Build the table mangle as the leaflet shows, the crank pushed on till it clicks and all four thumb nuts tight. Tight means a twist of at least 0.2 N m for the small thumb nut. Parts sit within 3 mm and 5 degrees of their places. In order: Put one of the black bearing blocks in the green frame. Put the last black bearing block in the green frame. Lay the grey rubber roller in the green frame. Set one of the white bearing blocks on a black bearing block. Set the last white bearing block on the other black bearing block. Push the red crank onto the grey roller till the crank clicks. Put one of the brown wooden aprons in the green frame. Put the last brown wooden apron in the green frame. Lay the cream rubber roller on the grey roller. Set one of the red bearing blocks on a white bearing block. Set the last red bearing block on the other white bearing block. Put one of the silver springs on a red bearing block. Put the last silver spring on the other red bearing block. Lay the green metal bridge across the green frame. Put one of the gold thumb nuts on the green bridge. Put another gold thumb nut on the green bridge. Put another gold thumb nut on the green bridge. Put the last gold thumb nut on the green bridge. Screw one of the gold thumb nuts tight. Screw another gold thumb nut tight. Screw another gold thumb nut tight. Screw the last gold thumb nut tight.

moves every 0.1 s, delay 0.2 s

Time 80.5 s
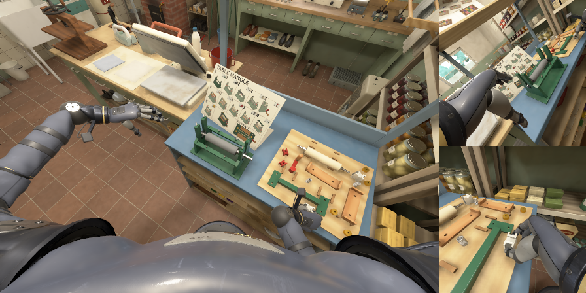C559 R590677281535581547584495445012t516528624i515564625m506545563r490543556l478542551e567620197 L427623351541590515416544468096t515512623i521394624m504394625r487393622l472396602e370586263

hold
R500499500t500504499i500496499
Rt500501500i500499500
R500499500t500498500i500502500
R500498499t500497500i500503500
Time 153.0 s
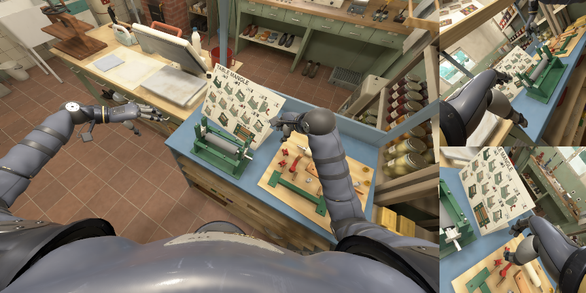C559 R561627341500600500518500598039t515521624i524574625m506575625r490540565l478539559e585622255 L427623351541590515416544468096t515512623i521394624m504394625r487393622l472396602e370586263

R526527490500527499500
R526532487500527499500l501500500
R525535484500527499500
R525537483500527500500
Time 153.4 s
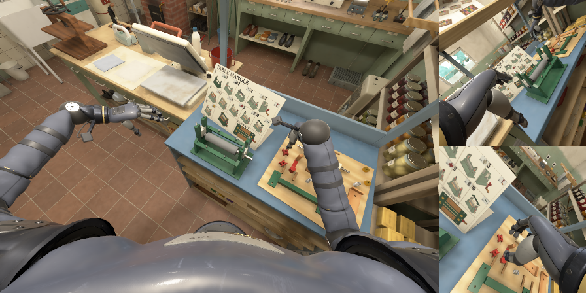C559 R573638337499600500557500582042t515519624i524575625m506575625r490540566l478539560e580625246 L427623351541590515416544468096t515512623i521394624m504394625r487393622l472396602e369586263

R525538483500526500500
R523538484500525499500
R517534488500519499500
R509526494500510500500
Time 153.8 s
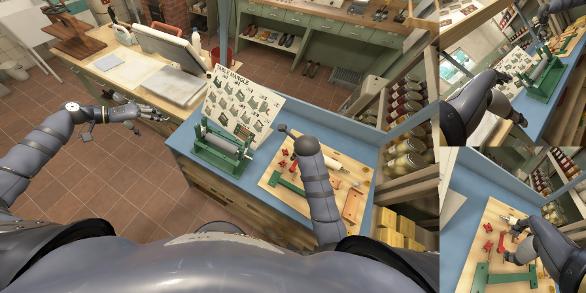C559 R584654330499600500585500552042t515519624i524575625m506575625r490540566l479539560e573628239 L427623351541590515416544468096t515512623i521394624m504394625r487393622l472396602e370586263

R503516498
R500507499
hold
hold
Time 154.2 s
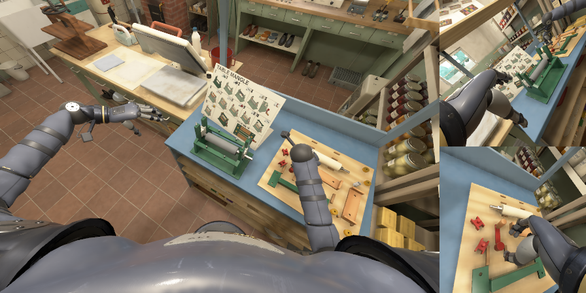C559 R587664327500600500592500540042t515519624i524575625m506575625r490540566l479539560e570629237 L427623351541590515416544468096t515512623i521394624m504394625r487393622l472396602e370586263

R499509501
R499520501499500499500
R499525501e500500499
R499525501
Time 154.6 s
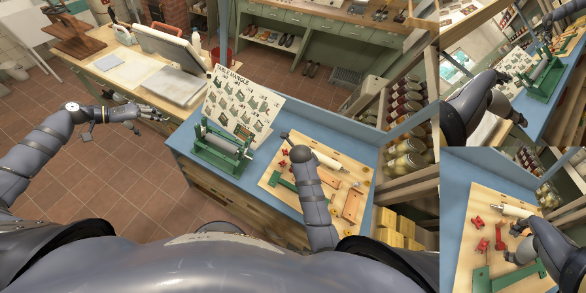C559 R587667327500600500592500540042t515519624i524575625m506575625r490540566l479539560e570629237 L427623351541590515416544468096t515512623i521394624m504394625r487393622l472396602e370586263

R500521500
R500514499
R500507499
hold
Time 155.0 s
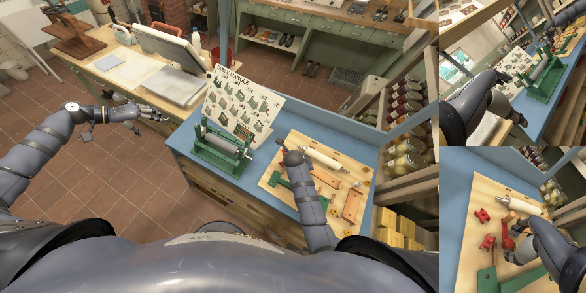C559 R587677328501600499592500540042t515519624i524575625m506575625r490540566l479539560e569629236 L427623351541590515416544468096t515512623i521394624m504394625r487393622l472396602e369586263

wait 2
Rt500504500i500496500m500496500
hold
Rt500504500i500496500m500496500
Rt500503500i500496500m500496500
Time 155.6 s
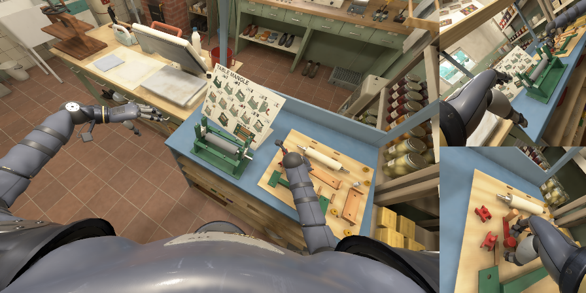C559 R587678327501600500592500540038t515520624i524574625m506573625r490540566l479539560e569629236 L427623351541590515416544468096t515512623i521394624m504394625r487393622l472396602e369586263

Rt500503500i500496500m500496500
Rt500503500i500496500m500496500
Rt500503500i500496500m500496500
Rt500503500i500496500m500496500
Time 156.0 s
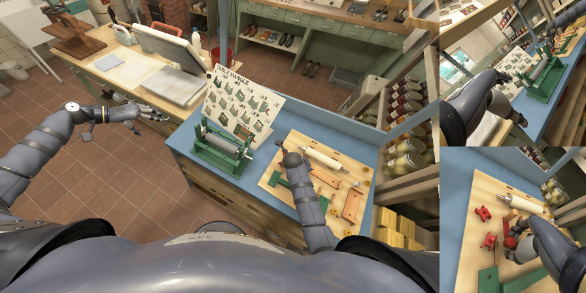C559 R587678327501600500592500540029t515524624i524569625m506568625r490540566l479539560e569629236 L427623351541590515416544468096t515512623i521394624m504394625r487393622l472396602e370586263

Rt500504500i500496500m500496500
Rt500504500i500495500m500496500
Rt500504500i500495500m500495500
Ri500498499m500498499
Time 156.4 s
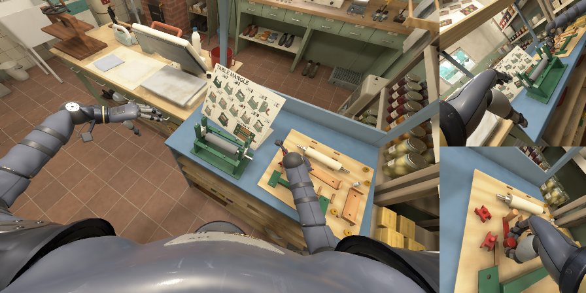C559 R587678327501600500592500540021t515528624i524564626m506564625r490540566l479539560e569629236 L427623351541590515416544468096t515512623i521394624m504394625r487393622l472396602e369586263

Rt501514496i499494498m500494498r500500498l500500498
Rt502525491i498489496m499491495r500500497
Rt503528489i498487495m499489494l501500497
Rt503527490i498485495m499487494r500500497
R500497500r500500497l501500498
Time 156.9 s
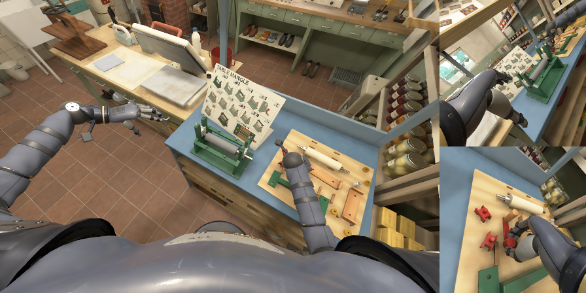C559 R587678327501600500592500540017t515530624i524563625m506562625r490540564l479539558e569629236 L427623351541590515416544468096t515512623i521394624m504394625r487393622l472396602e370586263

R500492500l500500498
R500485500r500500497l500500498
R500478500
R500476500r500501497l500501498
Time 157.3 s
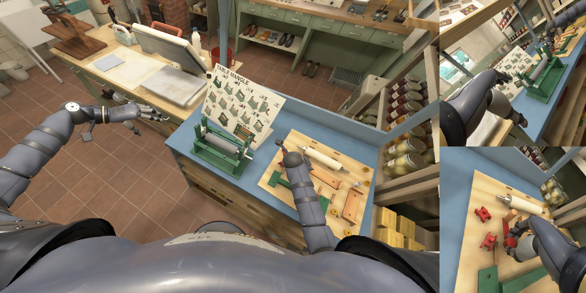C559 R586676327500600499592500540016t515531624i525562625m506562625r490540561l479539555e569629236 L427623351541590515416544468096t515512623i521394624m504394625r487393622l472396602e369586263

R500478501
R500485501
R501494500r499501498l500501498
hold
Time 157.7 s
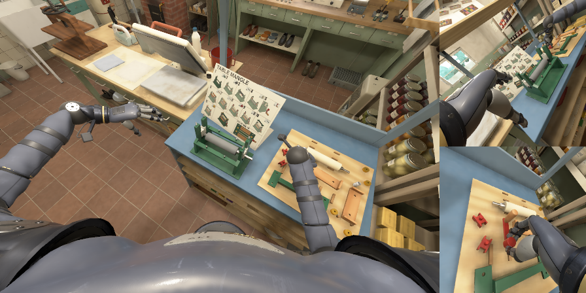C559 R587666328500600500592500540016t515531624i525562625m506562625r490541558l479540553e570629237 L427623351541590515416544468096t515512623i521394624m504394625r487393622l472396602e370586263

hold
Rt504526490r500502499l500501499
R497499499503500502500
R493497498508500506500e501500486
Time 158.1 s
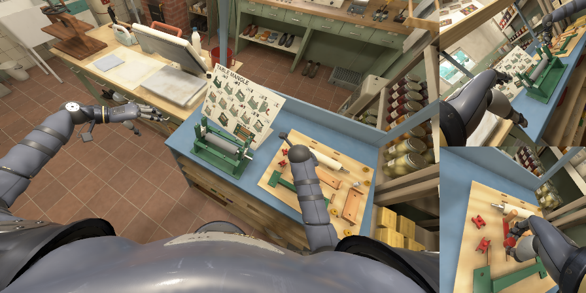C559 R587666328500600499592500540016t515531624i525562625m506562625r490542556l478542551e570629237 L427623351541590515416544468096t515512623i521394624m504394625r487393622l472396602e369586263

R490495496514501511500
R487494495519501515500e501498466
R484494494522501517500e507494461
R483494494522501519500i496485494e504493460
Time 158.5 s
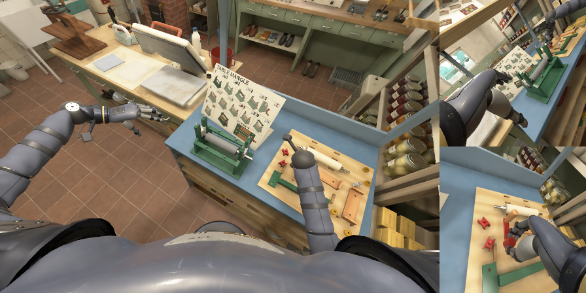C559 R582664327485597519591506540016t516531624i525562625m506562625r490543556l478542551e570629227 L427623351541590515416544468096t515512623i521394624m504394625r487393622l472396602e370586263

R481494495521501521500e498493463
R480495495519500523500
R480496496516499524500
R479497496512498526500
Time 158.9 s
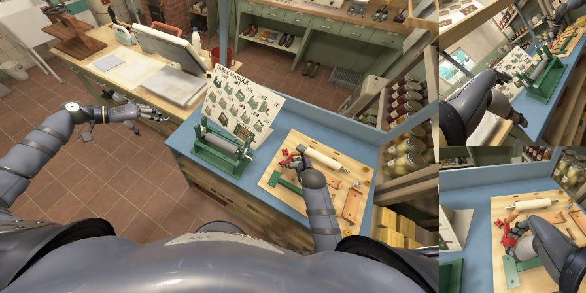C559 R572661326458577548588521543016t517531624i524563625m505561625r490543556l478542551e570626211 L427623351541590515416544468096t515512623i521394624m504394625r487393622l472396602e369586263

R479498497508497528500t501525490
R479499497505498528500
R479500497501499529500e521493498
R479500498497499529500
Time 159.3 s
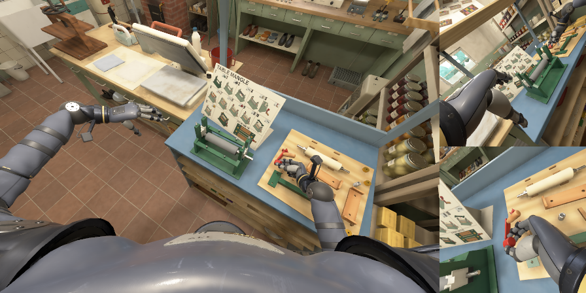C559 R562658325431546555572548550016t517531624i524563625m505561625r490543556l478542551e575622205 L427623351541590515416544468096t515512623i521394624m504394625r487393622l472396602e369586263

R479501498493500528500t499525490
R479501498491501527500
R478502499490501526500
R477504502491500523500
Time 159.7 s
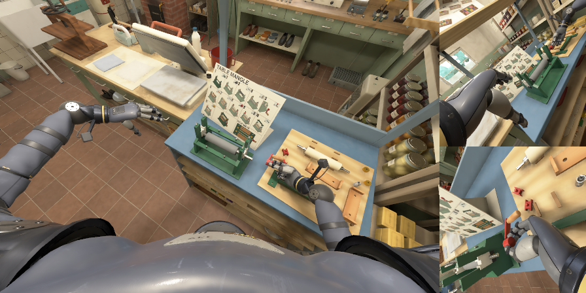C559 R552657324417517554544578544016t517531624i524563625m505561625r490543556l478542551e580621207 L427623351541590515416544468096t515512623i521394624m504394625r487393622l472396602e369586263

R478506505494500516500
R482508507497500507500
R487507506499500502500
hold
